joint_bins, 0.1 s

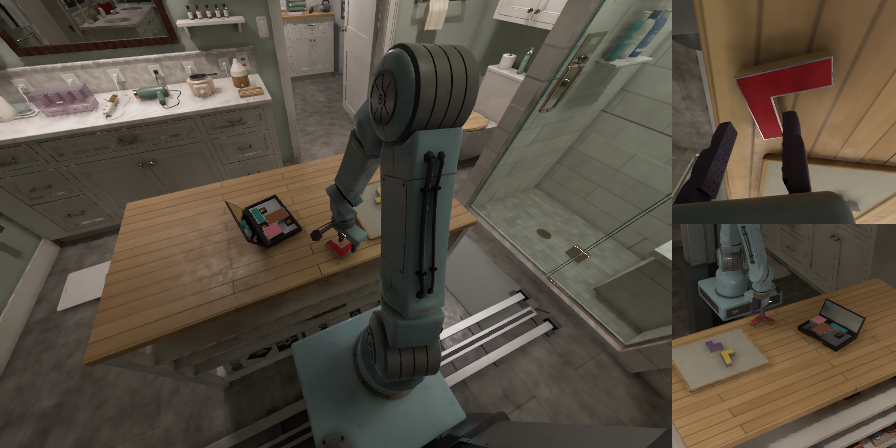R joints 17 22 15 137 -20 26 70, 397 -25 48, 0 0 -100, 93 38 0, 44. Torso joints 510. Camera 11 155 633, 60 -24 -77, -38 -93 0

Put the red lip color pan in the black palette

129 128 129 128 127 127 129 157 129
